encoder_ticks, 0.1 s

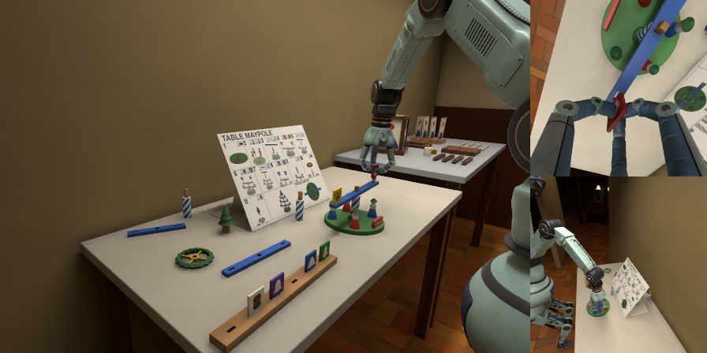R joints 42 36 89 11 47 -49, 402 -372 142, 4 0 -100, 100 0 4, 3, tips 0 -12 133, 7 5 133, -7 5 133. Torso joints 224. Base. Camera -11 609 393, 65 -72 -26, -74 -68 2
2527,2454,3058,2177,2582,1486,3,0,-12,133,7,5,133,-7,5,133,224,0,0,2048

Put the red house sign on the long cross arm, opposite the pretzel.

2527,2462,3055,2187,2579,1466,0,0,-7,130,3,0,129,-3,2,130,224,0,0,2048
